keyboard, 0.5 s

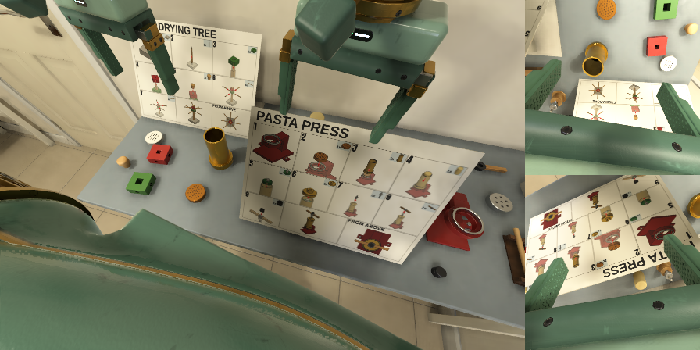R 87 190 198, 0 100 0, -91 0 42, 110. L -200 209 314, 0 100 0, -91 0 42, 110. Base. Camera 550, 0 86 51, 100 0 0

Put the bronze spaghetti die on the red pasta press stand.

B -37 88 5.7
